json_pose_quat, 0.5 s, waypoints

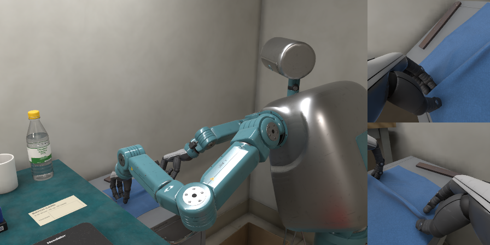R 537 319 16, -15 55 -82, 97 26 0, 7, tips 16 31 124, 15 63 125, 6 43 74. L 542 505 15, 0 -1 -100, -100 4 0, 16, tips 15 -31 125, 21 -62 125, 4 -62 125. Camera -351 1026 631, 70 -64 -32, -67 -74 -1
{"right": {"position": [0.537, 0.319, 0.016], "rotation": [0.238, -0.579, -0.758, -0.183], "gripper": 0.007, "thumb": [0.016, 0.031, 0.124], "index": [0.015, 0.063, 0.125], "middle": [0.006, 0.043, 0.074]}, "left": {"position": [0.542, 0.505, 0.015], "rotation": [0.001, 0.693, -0.720, 0.003], "gripper": 0.016, "thumb": [0.015, -0.031, 0.125], "index": [0.021, -0.062, 0.125], "middle": [0.004, -0.062, 0.125]}}

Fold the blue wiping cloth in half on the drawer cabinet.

{"right": {"gripper": 0.000, "thumb": [0.015, 0.038, 0.124], "index": [0.016, 0.053, 0.125], "middle": [0.006, 0.043, 0.075]}, "left": {"position": [0.542, 0.505, 0.012], "rotation": [0.002, 0.694, -0.720, 0.003], "gripper": 0.000, "thumb": [0.015, -0.039, 0.125], "index": [0.021, -0.051, 0.126], "middle": [0.004, -0.055, 0.126]}}
